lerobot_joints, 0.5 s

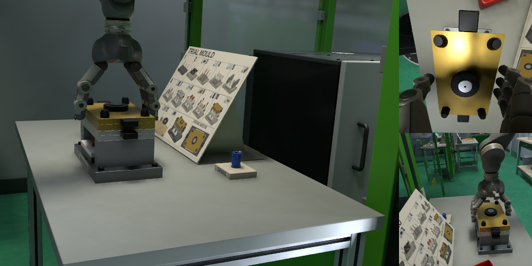R joints 50 34 36 118 -44 44 5, 500 -160 133, 0 0 -100, 99 -17 0, 142, tips 0 -84 176, 30 82 178, 0 82 178, -30 82 178. Torso joints 810. Camera 41 -1190 340, 55 81 -22, 83 -55 5
{"j1.pos": 50.5, "j2.pos": 33.9, "j3.pos": 36.0, "j4.pos": 118.1, "j5.pos": -43.6, "j6.pos": 44.3, "j7.pos": 5.1, "grip.pos": 93, "thumb_x.pos": 0.0, "thumb_y.pos": -83.6, "thumb_z.pos": 176.1, "index_x.pos": 30.3, "index_y.pos": 81.6, "index_z.pos": 178.1, "middle_x.pos": 0.0, "middle_y.pos": 81.6, "middle_z.pos": 178.1, "ring_x.pos": -30.3, "ring_y.pos": 81.6, "ring_z.pos": 178.1, "t1.pos": 810.0}

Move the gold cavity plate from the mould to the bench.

{"j1.pos": 50.5, "j2.pos": 33.8, "j3.pos": 35.9, "j4.pos": 118.3, "j5.pos": -43.6, "j6.pos": 43.9, "j7.pos": 5.4, "grip.pos": 79, "thumb_x.pos": 0.0, "thumb_y.pos": -70.6, "thumb_z.pos": 176.1, "index_x.pos": 30.3, "index_y.pos": 69.6, "index_z.pos": 178.1, "middle_x.pos": 0.0, "middle_y.pos": 69.6, "middle_z.pos": 178.1, "ring_x.pos": -30.3, "ring_y.pos": 69.6, "ring_z.pos": 178.1, "t1.pos": 810.0}
